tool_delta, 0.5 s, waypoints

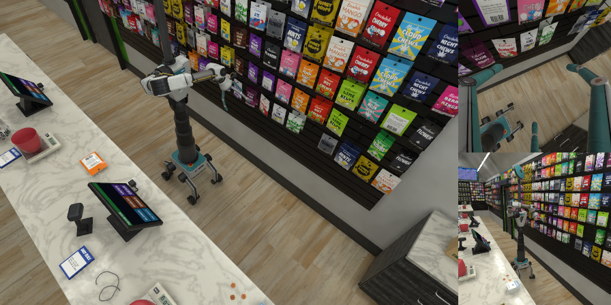R 80 1224 1425, 57 82 6, -13 16 -98, 173, tips 0 -85 200, 74 42 199, -94 54 195. Base. Camera 1470, 1 78 62, 100 -1 0

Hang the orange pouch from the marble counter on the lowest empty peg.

R481534481483496503499t500501500i500500500 B500500500
